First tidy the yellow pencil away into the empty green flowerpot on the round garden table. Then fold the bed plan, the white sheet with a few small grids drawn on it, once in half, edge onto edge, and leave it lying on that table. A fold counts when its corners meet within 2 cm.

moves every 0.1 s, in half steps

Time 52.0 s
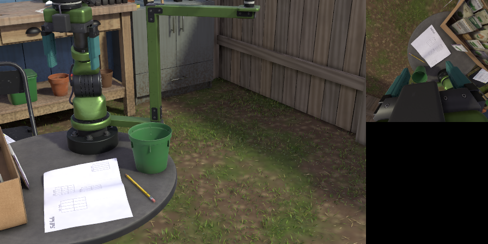C524 R436576499500600500402500521094e425542572

R500500500500500500497
R504506501502498501500
R512518503506494502490
R526538505510488503500
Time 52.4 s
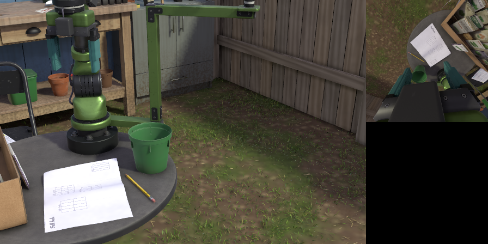C524 R438579499499600503402499518084e425542572

R539556508516482502492
R549570511520478503500
R555580511524476504491
R559582512526474505500
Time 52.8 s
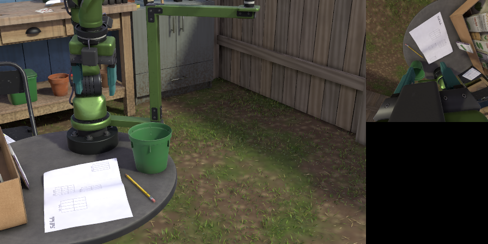C524 R449595502494598518400494500067e428544566

R558584514524474504491
R558584514524474504500
R559584512524472502491
R557584511526472503500
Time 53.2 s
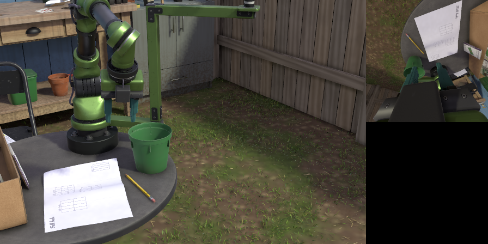C524 R461613505486593534403493478049e434550556

R557582511526474505492
R555584511524474504500
R553586510522474504495
R547590509522476504500
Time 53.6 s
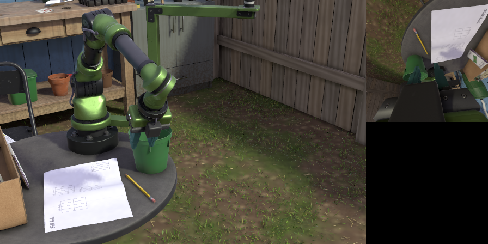C524 R473631507474585546409495459036e444561544

R540596507520478503500
R528594505518482501500
R518586503514486502500
R512568503508490500500
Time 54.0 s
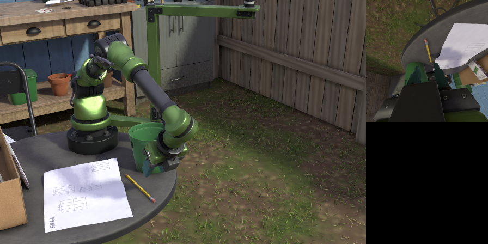C524 R479651508466578553415499447036e453576535

R506546502504492499500
R502524499502496501500
hold
R500500500500500500500
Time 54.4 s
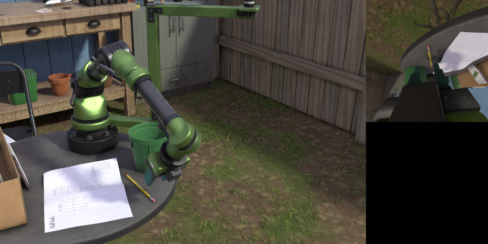C524 R479655508464577553417500445036e455580533

hold
R500500500500500500497
R497506503
R490514506500502500494
R479524509
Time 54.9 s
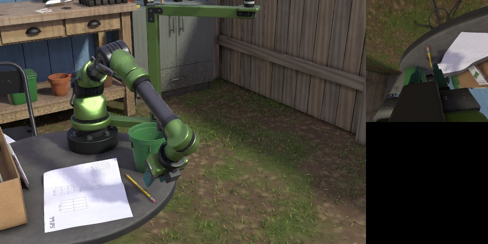C524 R478658509465577554416500445030e454580533

R469534514500504500494
R469538514
R476538512500502500500
R485532508
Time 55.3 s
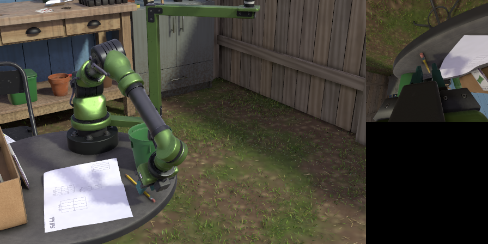C524 R472666512466576554415500447026e451579531

R492524506
R497516503
R500508500500500500497
R500502500500500500497
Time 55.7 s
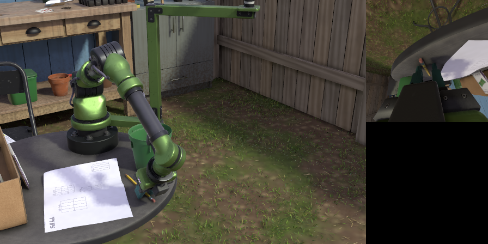C524 R471668513466576555415500447026e451580531

hold
hold
R500500500500500500493
hold
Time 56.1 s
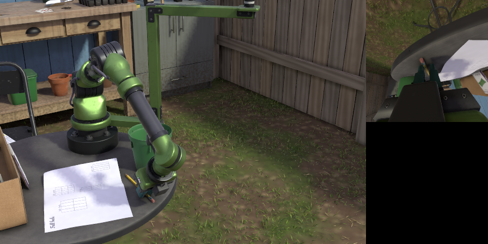C524 R471668513466577554415500447016e451580531

R500500500500500500494
hold
R500500500500500500497
hold
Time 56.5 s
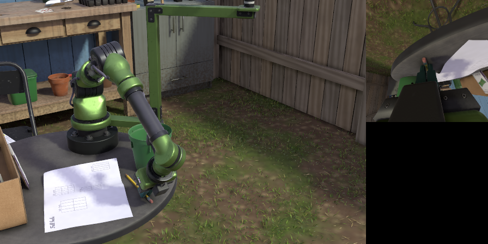C524 R471668513466577554415500447007e451580531

R500500500500500500497
hold
hold
hold
R500488500499500498500
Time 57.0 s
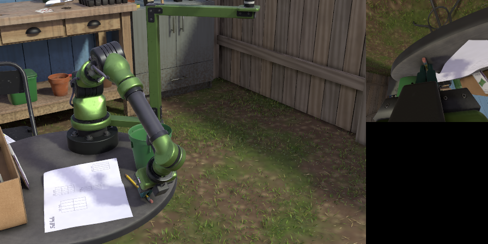C524 R471668513466577554415500447006e451580531

R500472500495500497500
R500450500491500495500
R499432502488500492500
R496418507480500488500
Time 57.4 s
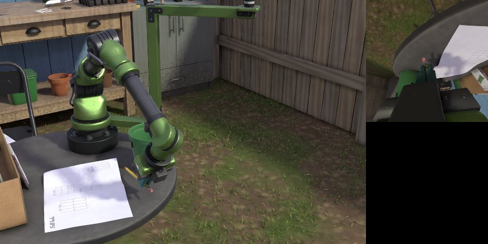C524 R471658513469581549415500447006e447571536

R493410511475500485500
R492406512474500483500
R492408512472500482500
R492408512472500482500
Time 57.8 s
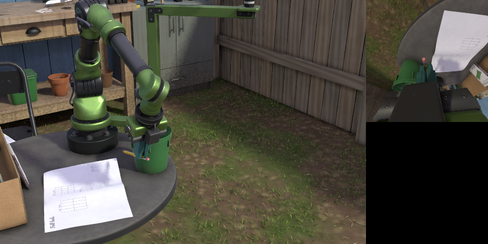C524 R469639515480593531415500447006e438552553

R492408512472500482500
R492408514471500484500
R496412515471500484500
R512424526472500482500
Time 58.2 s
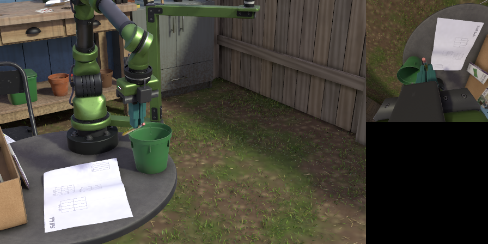C524 R468619518493599510415500447006e429542574

R526440540472500482500
R545460556472500482500
R558474563472500482500
R560482562475500485500
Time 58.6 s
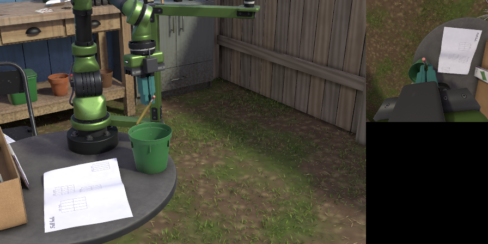C524 R477609529507599488415500447006e424539595

R552486553480500488500
R537490539486500490500
R522492525491500494500
R511496511495500497500
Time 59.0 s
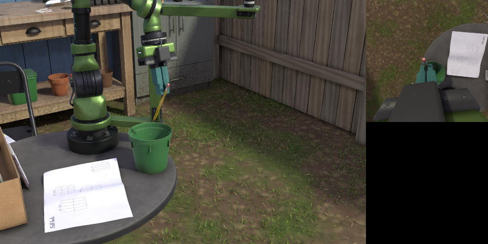C524 R485607538514596477415500447006e421540604

hold
hold
hold
R497512503
R497526505
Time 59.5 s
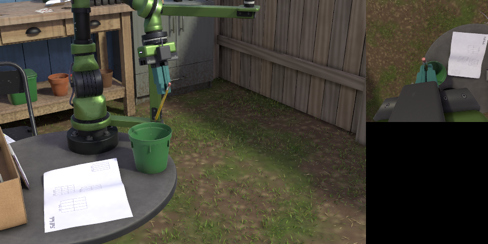C524 R485608539515596476415500447006e420540605

R495544509
R492562512
R490576516
R490584516
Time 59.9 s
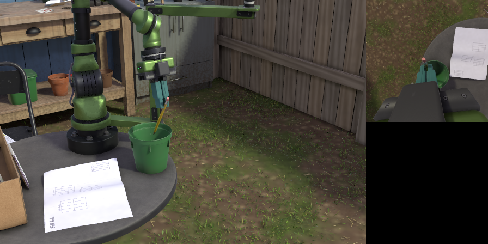C524 R484618541515596476415500447006e421540605

R491582516
R492572514
R492558512
R493544511
